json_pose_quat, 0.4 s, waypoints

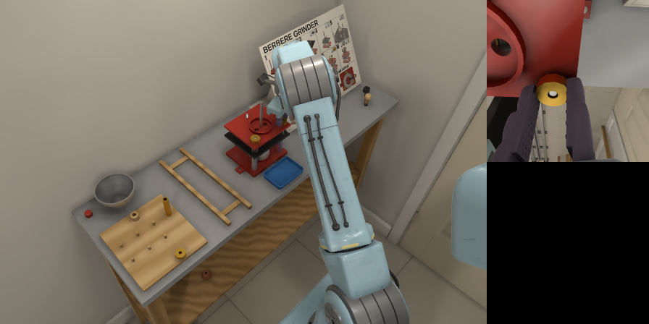R 563 -351 949, 0 1 -100, 26 -97 -1, 25. Base. Camera 19 331 1705, 49 -46 -74, -69 -73 0
{"arm": {"position": [0.563, -0.351, 0.949], "rotation": [0.003, -0.992, -0.130, -0.001], "gripper": 0.025}, "base": [0.000, 0.000, 0.000]}

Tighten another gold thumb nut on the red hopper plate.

{"arm": {"position": [0.559, -0.352, 0.948], "rotation": [0.002, -1.000, 0.010, -0.001], "gripper": 0.000}}
